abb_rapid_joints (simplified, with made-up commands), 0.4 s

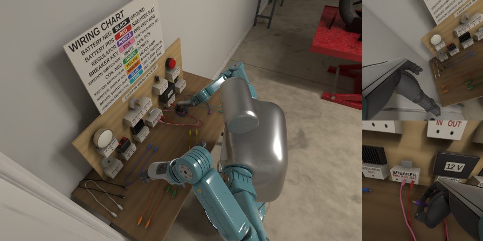R joints 41 79 -51 137 -153 54 -68, 469 -259 871, 25 51 -82, 88 -47 -2, 2, tips 18 33 107, 20 55 108, 6 45 63. L joints 33 124 32 107 125 -92 32, 329 341 1283, 0 0 -100, -100 0 0, 96, tips 15 12 123, 21 -106 124, 4 -106 125. Torso joints 233. Base. Camera 171 576 1927, 20 -59 -78, -97 -25 -6
T_ROB_R: MoveAbsJ [41.1,78.8,-51.5,136.8,-153.5,53.6,-68.0], v10, fine, tool0;
T_ROB_R: g_MoveTo 1.7;
T_ROB_R: Set_thumb [18.1,33.3,107.0];
T_ROB_R: Set_index [19.7,55.2,108.4];
T_ROB_R: Set_middle [6.4,44.8,63.1];
T_ROB_L: MoveAbsJ [33.3,123.6,32.0,107.3,125.1,-92.4,31.9], v10, fine, tool0;
T_ROB_L: g_MoveTo 96.0;
T_ROB_L: Set_thumb [15.1,12.0,123.1];
T_ROB_L: Set_index [21.2,-105.6,124.2];
T_ROB_L: Set_middle [4.1,-106.2,125.3];
Set_torso [233.0];
Set_base [0.0,0.0,0.0];

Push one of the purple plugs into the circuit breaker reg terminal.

T_ROB_R: MoveAbsJ [46.6,63.9,-53.9,138.1,-162.6,75.7,-63.3], v150, fine, tool0;
T_ROB_R: g_MoveTo 0.0;
T_ROB_R: Set_thumb [18.3,40.1,103.6];
T_ROB_R: Set_index [20.1,48.6,104.8];
T_ROB_R: Set_middle [6.4,44.8,63.8];
T_ROB_L: MoveAbsJ [33.3,123.5,31.9,107.5,125.0,-92.3,32.0], v10, fine, tool0;
Set_torso [234.0];
